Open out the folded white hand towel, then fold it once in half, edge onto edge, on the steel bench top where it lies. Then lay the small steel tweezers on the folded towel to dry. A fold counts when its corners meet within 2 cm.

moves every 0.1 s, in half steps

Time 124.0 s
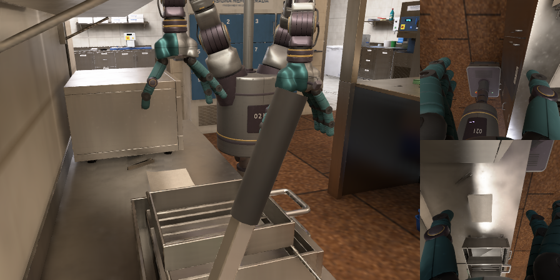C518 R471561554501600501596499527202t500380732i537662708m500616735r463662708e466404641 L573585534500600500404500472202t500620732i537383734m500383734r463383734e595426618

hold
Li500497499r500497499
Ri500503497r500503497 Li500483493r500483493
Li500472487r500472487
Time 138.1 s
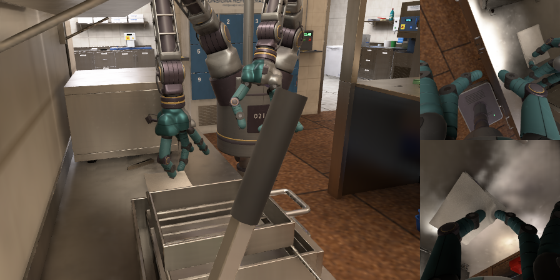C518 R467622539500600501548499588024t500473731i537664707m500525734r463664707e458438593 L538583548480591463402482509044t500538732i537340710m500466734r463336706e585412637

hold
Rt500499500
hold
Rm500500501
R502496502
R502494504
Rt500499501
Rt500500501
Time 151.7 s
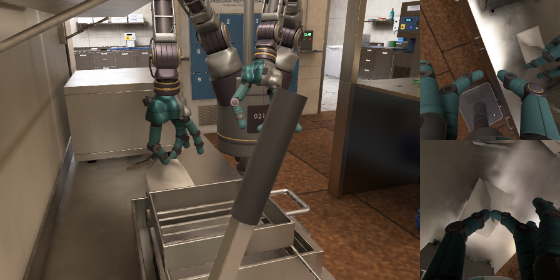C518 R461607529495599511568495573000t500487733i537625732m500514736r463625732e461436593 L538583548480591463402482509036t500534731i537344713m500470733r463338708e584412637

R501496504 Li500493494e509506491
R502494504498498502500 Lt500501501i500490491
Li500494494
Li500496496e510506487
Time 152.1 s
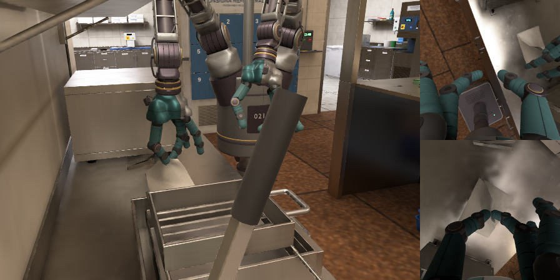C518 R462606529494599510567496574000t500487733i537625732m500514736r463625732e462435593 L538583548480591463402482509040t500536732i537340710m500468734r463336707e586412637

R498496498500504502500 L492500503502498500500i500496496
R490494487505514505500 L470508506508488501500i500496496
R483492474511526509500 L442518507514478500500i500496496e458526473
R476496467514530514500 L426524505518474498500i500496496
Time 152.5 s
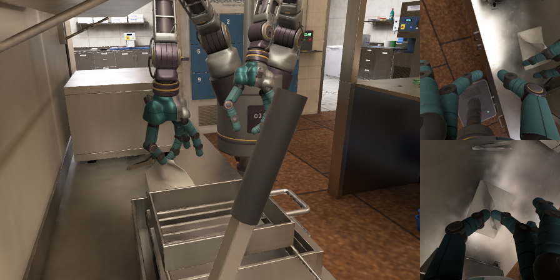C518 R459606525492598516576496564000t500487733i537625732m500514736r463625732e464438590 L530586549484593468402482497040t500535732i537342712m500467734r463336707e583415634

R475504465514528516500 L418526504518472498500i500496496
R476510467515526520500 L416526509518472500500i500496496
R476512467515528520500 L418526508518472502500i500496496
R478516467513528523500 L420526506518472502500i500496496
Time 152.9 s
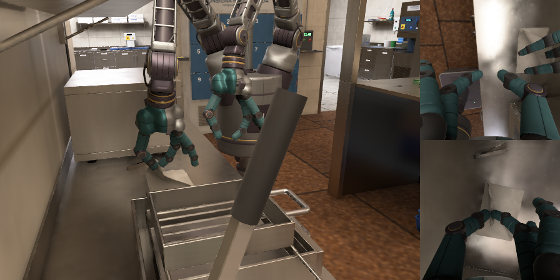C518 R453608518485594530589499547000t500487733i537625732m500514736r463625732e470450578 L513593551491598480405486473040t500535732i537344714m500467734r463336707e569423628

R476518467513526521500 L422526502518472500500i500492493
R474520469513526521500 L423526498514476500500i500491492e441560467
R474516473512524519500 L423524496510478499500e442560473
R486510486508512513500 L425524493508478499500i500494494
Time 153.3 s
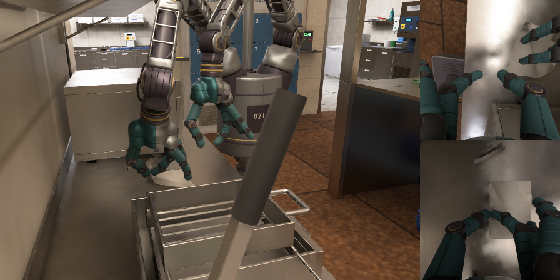C518 R447612512481589542595506530000t500487733i537625732m500514736r463625732e475468567 L496599550496599491412492453040t500535732i537340711m500467734r463336707e556435622

R498500498501502508500 L426522491508478499500i500494494
L428522489508478499500i500494494
R502492504 L430524489508478499500i500494494
R500496502 L446522489504484499500
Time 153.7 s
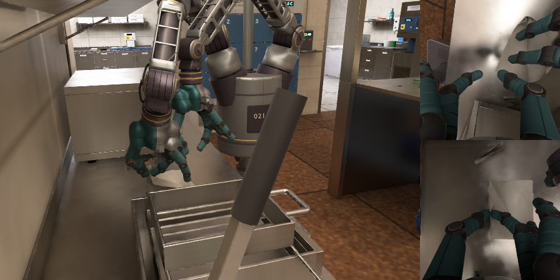C518 R447612512479588542595509530000t500487733i537625732m500514736r463625732e477469566 L481604548500600499421499438040t500535732i537341711m500467734r463336707e542450618

L473512493
hold
L504494503497500504500
hold
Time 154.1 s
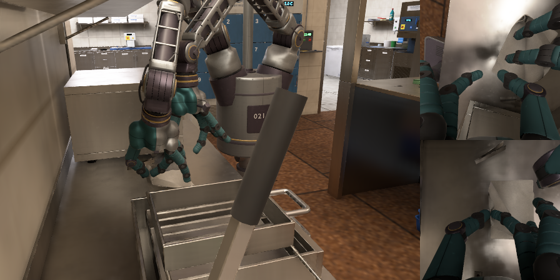C518 R447612512479588542595509530000t500487733i537625732m500514736r463625732e477470566 L479606547500600498422499437040t500535732i537341711m500467734r463336707e539453617

L500494502
hold
hold
hold
L502494504
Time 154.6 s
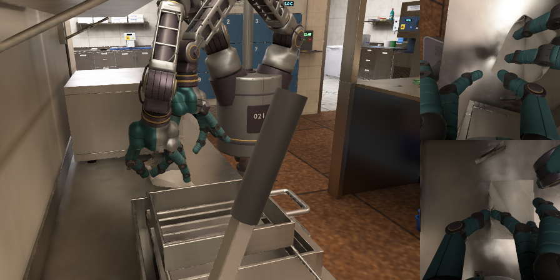C518 R447613511479588542595509530000t500487733i537625732m500514736r463625732e477470566 L479606547499600498422498437040t500535732i537341711m500467734r463336707e540453617

hold
hold
hold
hold
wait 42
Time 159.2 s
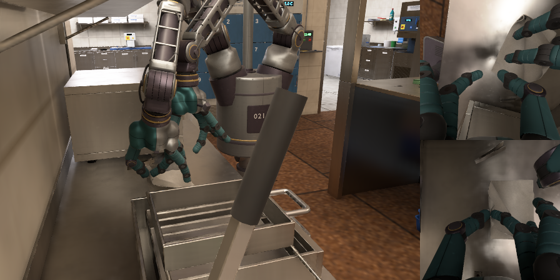C518 R447613511479588542595509530000t500487733i537625732m500514736r463625732e477470566 L479605547499600498422498437040t500535732i537341711m500467734r463336707e540453618

hold
hold
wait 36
L494516503502506498500
L486536500502510498500
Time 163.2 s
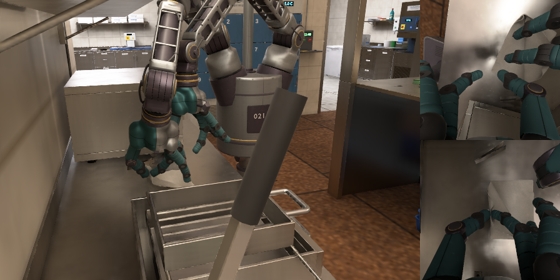C518 R447612512479588542595509530000t500487733i537625732m500514736r463625732e477470566 L478606547500600498421499438040t500535732i537341711m500467734r463336707e539454617

L477550497504512498500
L473544495502510498500
L467532492500506500500
L463520491e484556484
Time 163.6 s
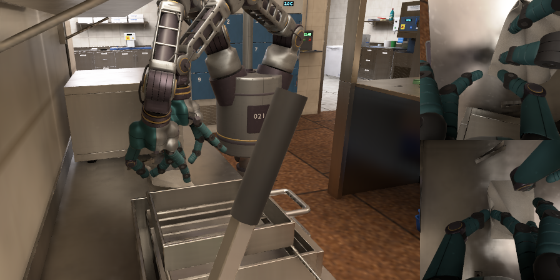C518 R447613511479588542595509530000t500487733i537625732m500514736r463625732e477470566 L472616545502600501417502444040t500535732i537341711m500467734r463336707e534466614

L462512489e491556479
L466510488e495556478
L479506493e500538484
L492500499e501518492
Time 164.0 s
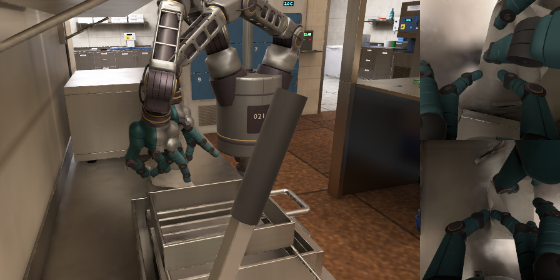C518 R447613511479588542595509530000t500487733i537625732m500514736r463625732e477470566 L465619542502600501417503444040t500535732i537341712m500467734r463336707e533476611

hold
L502494504
hold
hold
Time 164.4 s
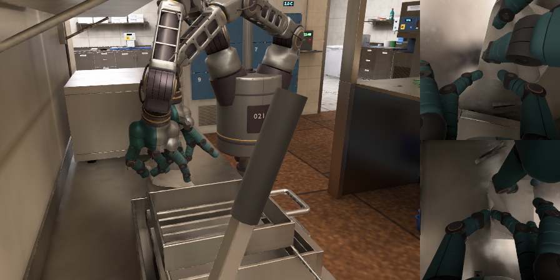C518 R447612512479588542595509530000t500487733i537625732m500514736r463625732e477470566 L465619542501600500417501444040t500535732i537341712m500467734r463336707e533475611

hold
hold
L502504504
L502512502e486526500
L502518502
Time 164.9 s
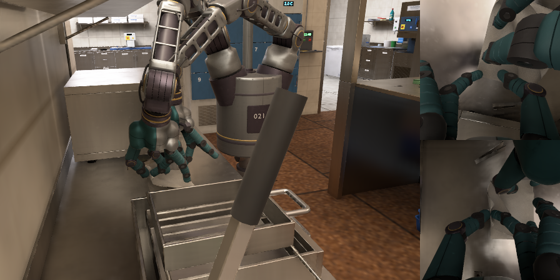C518 R447612512479588542595509530000t500487733i537625732m500514736r463625732e477470566 L465620542501600500417501444040t500535732i537341712m500467734r463336707e532476611

L500516502
hold
hold
Lm500500501
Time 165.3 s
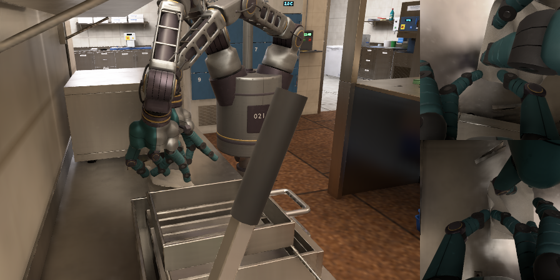C518 R447612512479588542595509530000t500487733i537625732m500514736r463625732e477470566 L465622542501600500417500444039t500534732i537341712m500468734r463336707e532477611

hold
Lt500502501
Lm500499501
Li500494494
hold
L502506504
hold
Lt500503501i500494494
hold
Lm500498501
Li500493494
Li500493494
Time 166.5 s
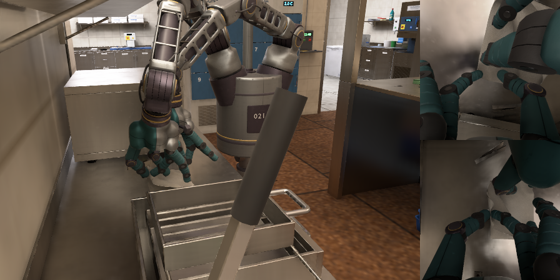C518 R447612512479588542595509530000t500487733i537625732m500514736r463625732e477470566 L465622542501600500417501444039t500535732i537340711m500468734r463336707e532477611

hold
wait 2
Lt500504501
hold
Lm500497501
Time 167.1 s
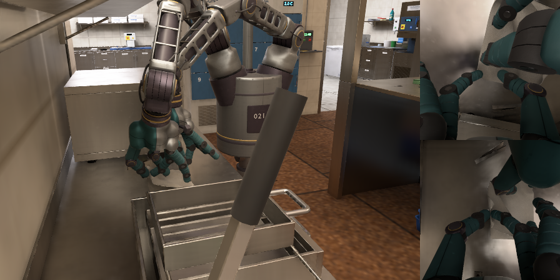C518 R447612512479588542595509530000t500487733i537625732m500514736r463625732e477470566 L465622542501600500417501444040t500535732i537336707m500468734r463336707e531477611

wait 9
Lt500502501
hold
hold
hold
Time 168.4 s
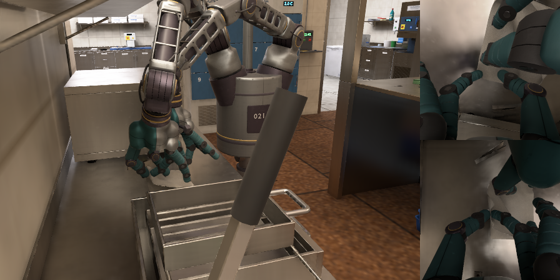C518 R447612512479588542595509530000t500487733i537625732m500514736r463625732e477470566 L465622542501600500417501444040t500536732i537336707m500467735r463336707e532477611

hold
hold
hold
hold
Lm500497501
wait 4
L504500503
L504496503500500502500
hold
hold
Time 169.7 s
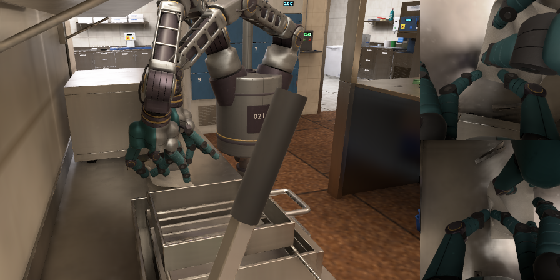C518 R447612511479588542595509530000t500487733i537625732m500514736r463625732e477470566 L465622542500600500417500444043t500537733i537336707m500466735r463336707e532476611

hold
Lm500499500
Lt500500499
hold
Lt500495499m500503500
Lt500495500m500505500
Lm500505500
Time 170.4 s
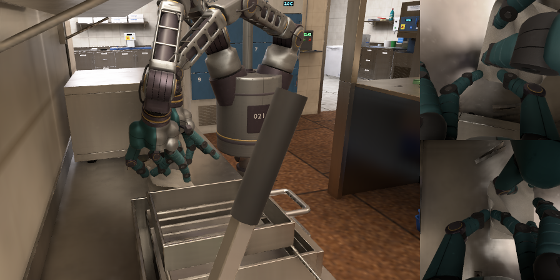C518 R447612511479588542595509530000t500487733i537625732m500514736r463625732e477470566 L465622542500600500417500444036t500533732i537336707m500469735r463336707e532476611

Lt500496500m500505500
Lt500495500m500505500
Lt500497499m500505498
Lt500490497i500505504m500515495r500505504
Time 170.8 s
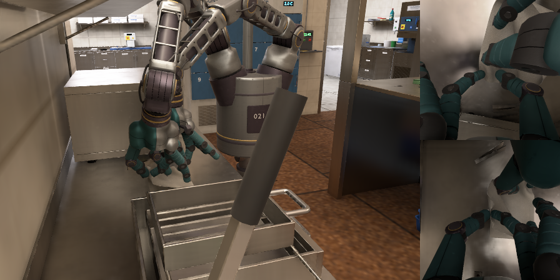C518 R447612511479588542595509530000t500487733i537625732m500514736r463625732e477470566 L465622542500600500417500444025t500529731i537336707m500476733r463336707e532476611

Lt500485494i500510509m500523491r500510509
Lt500488496i500511509m500516494r500511509
Lt500493498i500510508m500507498r500510508
Lt500499501i500510508m500499502r500510508
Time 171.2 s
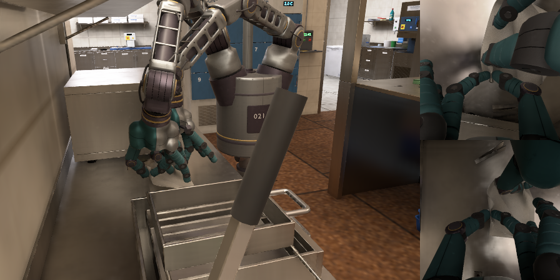C518 R447613511479588542595509530000t500487733i537625732m500514736r463625732e477470566 L465622542500600500417500444002t500520728i537349717m500489729r463348717e532476611

Lt500501502i500511507m500496503r500511507
Li500510507m500495503r500510507
Lt500502502i500504502m500495503r500504503
Li500502501r500502501
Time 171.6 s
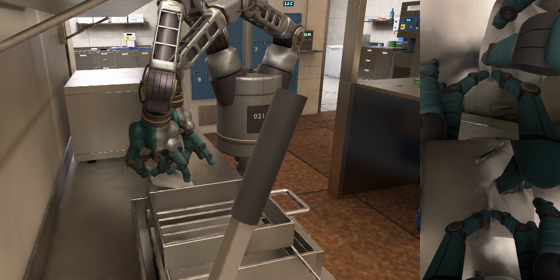C518 R447612511479588542595509530000t500487733i537625732m500514736r463625732e477470566 L465622542500600500417500444009t500521731i537359724m500484733r463357724e532476611

L501494504i500497497m500497501r500494496
L500482502500502500500i500495497m500498501r500490492
L500470500500504500500i500492494r500491493
L500460500500504500500t500503501i500480485m500495501r500483486e505498495
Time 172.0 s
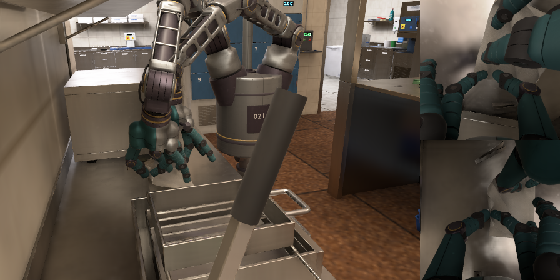C518 R447612511479588542595509530000t500487733i537625732m500514736r463625732e477470566 L465618542500600500416500446012t500522731i537353720m500482734r463350718e533474611

L498462500500504500500t500505501i500482486m500493501r500485488e507500495
L500474500e503506496
Li500496496e499516494
L502498504t500502500
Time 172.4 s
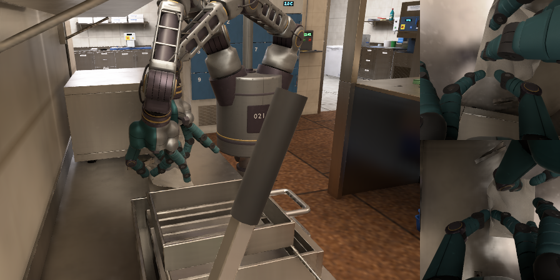C518 R447613512479588542595509530000t500487733i537625732m500514736r463625732e477470566 L465614542500600500415500447023t500527732i537337708m500475735r463335706e534472611

hold
hold
hold
hold
L502496504
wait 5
L504502503t500501500m500499500
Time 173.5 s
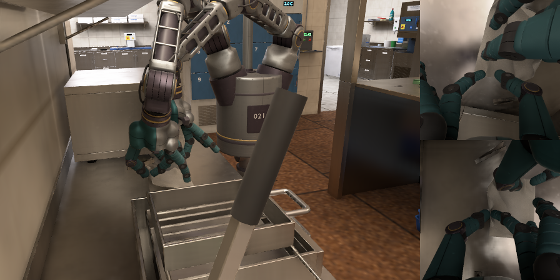C518 R447613511479588542595509530000t500487733i537625732m500514736r463625732e477470566 L465614542500600500415500447024t500527732i537336707m500475735r463335706e534472611

L509506505t500507500m500493500
L511510507498498500500t500508500m500492500
L509508507e490510501
L507510507500498500500e486516504
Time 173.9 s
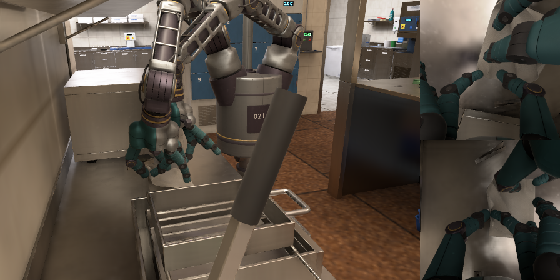C518 R447613511479588542595509530000t500487733i537625732m500514736r463625732e477470566 L466617542500600500416500446038t500534732i537336707m500468735r463335706e534471611

L507512505e486520502
L507516505
L505518505
hold
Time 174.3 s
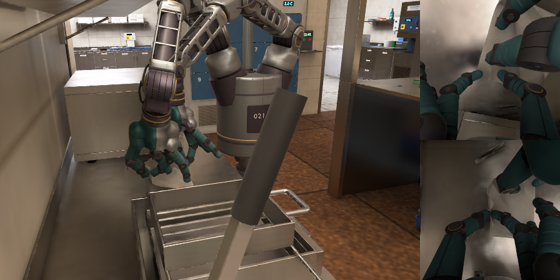C518 R447613511479588542595509530000t500487733i537625732m500514736r463625732e477470566 L467621543500600500416500446040t500535732i537336707m500467735r463335706e532473612

L502500502
hold
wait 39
Lt500499500m500501500
Lt500495500m500505500
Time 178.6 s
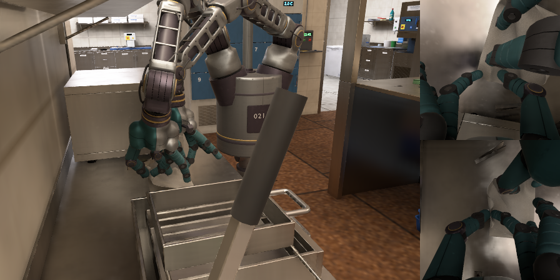C518 R447613511479588542595509530000t500487733i537625732m500514736r463625732e477470566 L467622543500600500416500446039t500535732i537336707m500468735r463336706e532473612

hold
Lt500495500m500505500
Lt500498499m500503499
Lt500492498i500506505m500513496r500504503
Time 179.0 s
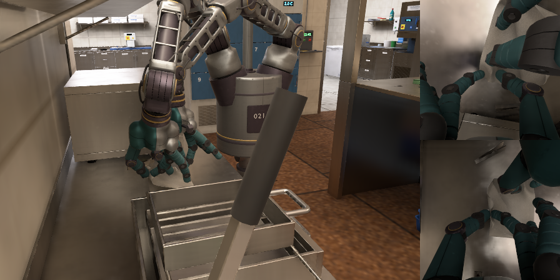C518 R447613511479588542595509530000t500487733i537625732m500514736r463625732e477470566 L467622543500600500416500446028t500530732i537336707m500473734r463336707e532473612

Lt500486495i500510508m500521492r500509508
Lt500488496i500510508m500517494r500510508
Lt500503502i500501501m500492504r500502502
Li500491493r500493494
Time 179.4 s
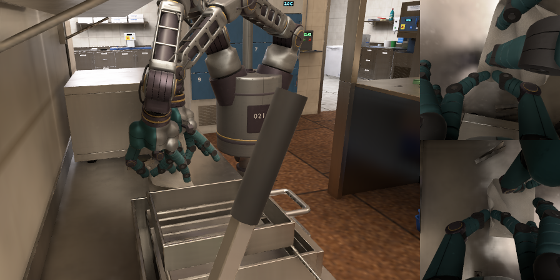C518 R447613511479588542595509530000t500487733i537625732m500514736r463625732e477470566 L467622543500600500416500446010t500522730i537344713m500484732r463343713e532473612

Lm500486505
Li500494495
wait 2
Lt500501500
Lt500502500m500499500
Lt500507500m500493500
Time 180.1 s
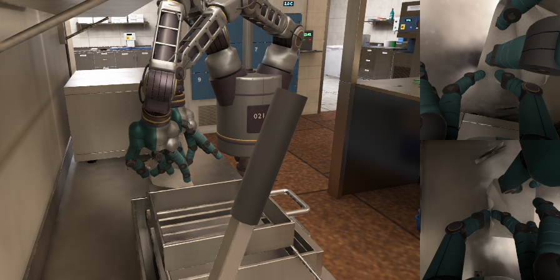C518 R447613511479588542595509530000t500487733i537625732m500514736r463625732e477470566 L467622543500600500416500446025t500528732i537336707m500475734r463336707e532473612

Lt500508500m500492500
hold
hold
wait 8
Lt500497500m500502500
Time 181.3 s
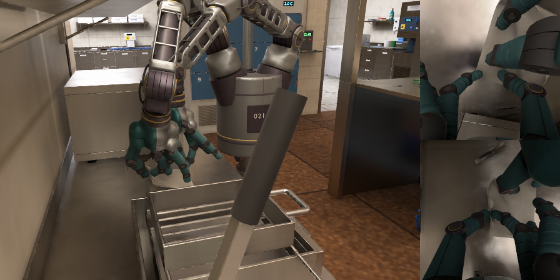C518 R447613511479588542595509530000t500487733i537625732m500514736r463625732e477470566 L467622543500600500416500446040t500535732i537336707m500467734r463336707e532473612

Lt500495500m500504500
Lt500495500m500504500
Lt500495500m500504500
Lt500497499i500501500m500504499
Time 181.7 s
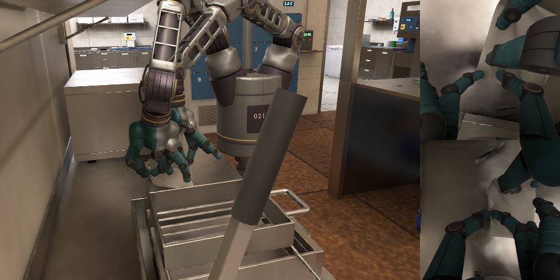C518 R447613511479588542595509530000t500487733i537625732m500514736r463625732e477470566 L467622543500600500416500446030t500530732i537336707m500472734r463336707e532473612

Lt500491497i500506505m500513496r500504503
Lt500486495i500510508m500521492r500509508
Lt500489496i500510508m500516494r500511509
Lt500505502i500495496m500491504r500496496
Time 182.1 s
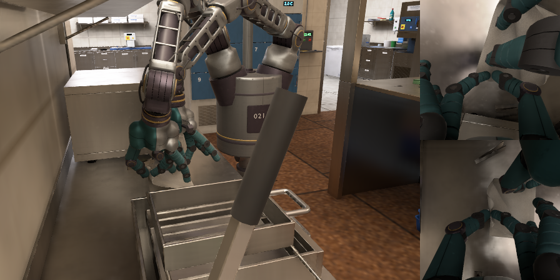C518 R447613511479588542595509530000t500487733i537625732m500514736r463625732e477470566 L467622543500600500416500446000t500519728i537346714m500490728r463346716e532473612

Lr500494494
Lr500492493
Lr500493494
hold
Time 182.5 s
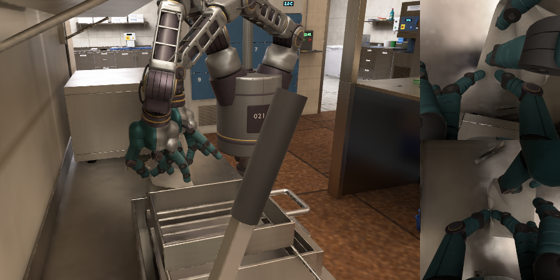C518 R447613511479588542595509530000t500487733i537625732m500514736r463625732e477470566 L467622543500600500416500446025t500528731i537336707m500474734r463343713e532473612

hold
Lr500494494
Lt500503500m500498500r500494495
L502492504t500507500m500493500
L500490502r500494494
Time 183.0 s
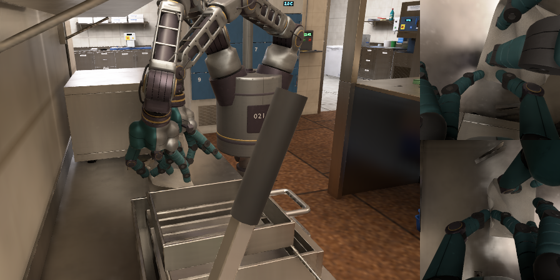C518 R447613511479588542595509530000t500487733i537625732m500514736r463625732e477470566 L467621543500600500416500446033t500532731i537336707m500471734r463338709e532473612

L500488502r500497497
L501490504r500497497
Lr500495495
L502498502r500495495
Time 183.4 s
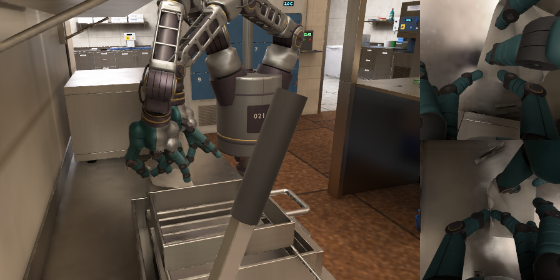C518 R447612512479588542595509530000t500487733i537625732m500514736r463625732e477470566 L467620543500600500416500446039t500535731i537336707m500468734r463339710e532472612

L502500502
L502502502
L502502504
hold
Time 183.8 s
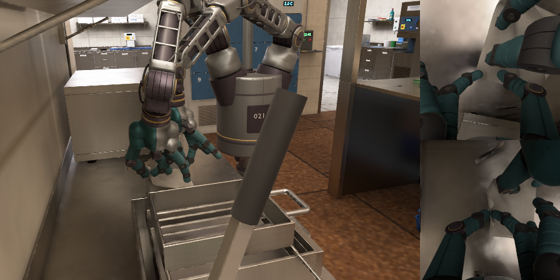C518 R447613511479588542595509530000t500487733i537625732m500514736r463625732e477470566 L467621543500600500416500446039t500535731i537336707m500468734r463339710e532473612

L502500504
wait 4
Lr500497497
Lt500496500m500504500
hold
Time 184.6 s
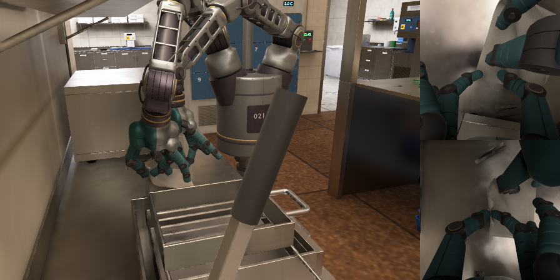C518 R447613511479588542595509530000t500487733i537625732m500514736r463625732e477470566 L467622543500600500416500446038t500534731i537336707m500468734r463340711e532473612

Lm500504500
Lt500496500m500504500
Lt500496499i500502501m500507498r500496497
Lt500490497i500507506m500516495r500501501
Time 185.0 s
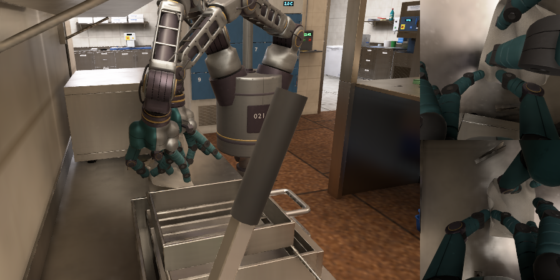C518 R447613511479588542595509530000t500487733i537625732m500514736r463625732e477470566 L467622543500600500416500446028t500529731i537337707m500474734r463340711e532473612

Lt500486495i500510508m500522492r500507506
Lt500490497i500510508m500514495r500512509
Lt500506503i500494495m500488505r500494495
Li500490492r500490491
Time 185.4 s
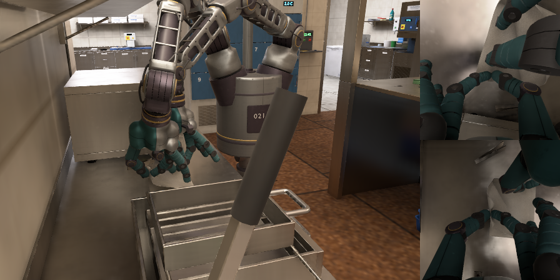C518 R447613511479588542595509530000t500487733i537625732m500514736r463625732e477470566 L467622543500600500416500446003t500520728i537345714m500489729r463347716e532473612

hold
Lr500496496
Lr500494494
Lr500494494
Lr500494494
Lt500504500m500495500r500496496
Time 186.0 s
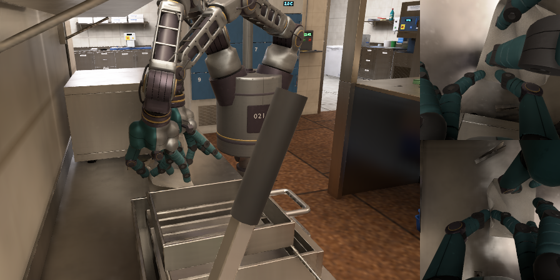C518 R447613511479588542595509530000t500487733i537625732m500514736r463625732e477470566 L467622543500600500416500446026t500528732i537336706m500475735r463340711e532473612

L502492504t500507500m500492500r500496496
L502488504m500493500
L500488502r500496496
L500492502r500496496
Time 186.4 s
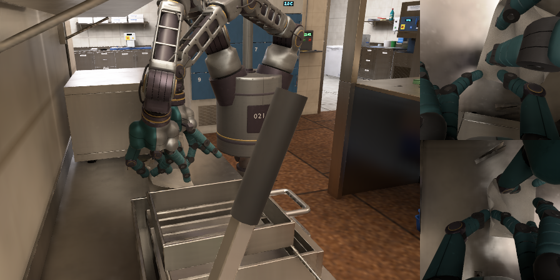C518 R447612512479588542595509530000t500487733i537625732m500514736r463625732e477470566 L467620543500600500416500446039t500535732i537336706m500467735r463342712e532472612

Lr500496496
L502498504r500496496
L502500504r500496496
L502502502r500492493
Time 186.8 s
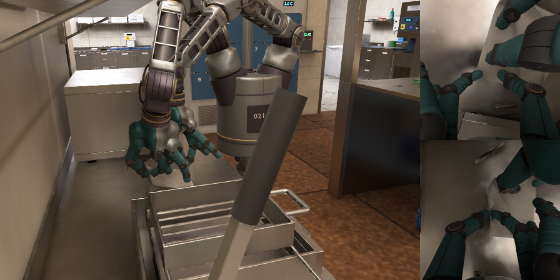C518 R447613512479588542595509530000t500487733i537625732m500514736r463625732e477470566 L467621543500600500416500446040t500535732i537336706m500467735r463345715e532473612

L502502502r500491492
L502500502
L502498504r500494494
L502498504r500494494
Lr500494494
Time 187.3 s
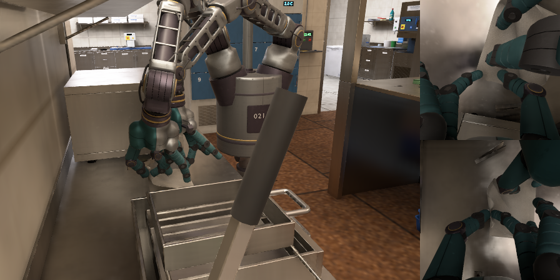C518 R447612512479588542595509530000t500487733i537625732m500514736r463625732e477470566 L467622543500600500416500446040t500535732i537336706m500467734r463342712e532473612

Lr500496496
hold
Lr500496496
Lr500496496
Lr500493493
Lt500495500m500505500
hold
